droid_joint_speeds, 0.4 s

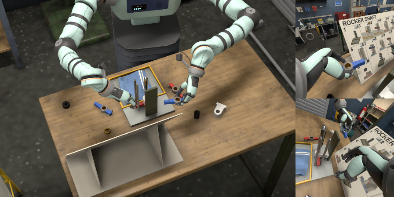R joints 76 45 -32 66 127 -104 10, 604 -159 151, -22 13 -97, 50 87 0, 43, tips 13 11 105, 18 67 105, 3 67 105. L joints 88 52 -66 93 78 -57 103, 632 43 158, 6 -61 -79, -100 -10 0, 15, tips 13 -19 104, 12 -55 105, 5 -38 52. Torso joints 209. Base. Camera 1665 -211 1549, -60 8 -79, 14 99 -1

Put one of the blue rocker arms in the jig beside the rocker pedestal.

[0.00, 0.00, 0.00, 0.00, 0.00, 0.00, 0.00, 0.47, 0.000, 0.000, 0.000, 0.000, 0.000, 0.000, 0.000, 0.000, 0.000, 0.59, -0.25, -0.15, 0.34, 0.17, -1.06, 1.38, 1.00, 0.000, 0.000, 0.000, 0.000, 0.000, 0.000, 0.000, 0.000, 0.000, 0.000, 0.000, 0.000, 0.000]
